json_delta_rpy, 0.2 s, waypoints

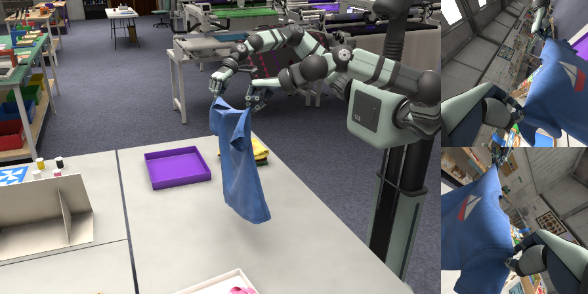R 652 -156 465, 32 13 -94, 74 59 33, 0, tips 13 32 103, 14 44 104, 6 38 53, -8 36 47. L 652 152 530, 46 -11 -88, -60 69 -40, 0, tips 14 -32 103, 14 -45 104, 6 -37 53, -8 -36 47. Base. Camera 1043 1065 893, -28 -86 -44, -95 32 -3

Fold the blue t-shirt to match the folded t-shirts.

{"right": {"position": {"x": 11.4, "y": -1.5, "z": 22.1}, "rotation": {"roll": -2.6, "pitch": -4.4, "yaw": -1.9}, "thumb": {"thumb_x": 1.4, "thumb_y": 10.7, "thumb_z": -4.0}, "index": {"index_x": 1.5, "index_y": -10.1, "index_z": -4.2}, "middle": {"middle_x": 0.0, "middle_y": 0.0, "middle_z": -0.1}}, "left": {"position": {"x": 12.0, "y": 2.0, "z": -2.5}, "rotation": {"roll": 0.5, "pitch": -1.0, "yaw": 4.0}, "thumb": {"thumb_x": 0.3, "thumb_y": -10.6, "thumb_z": -4.0}, "index": {"index_x": 1.7, "index_y": 10.9, "index_z": -4.8}, "middle": {"middle_x": 0.0, "middle_y": 0.0, "middle_z": -0.1}, "ring": {"ring_x": 0.0, "ring_y": 0.2, "ring_z": 0.3}}}
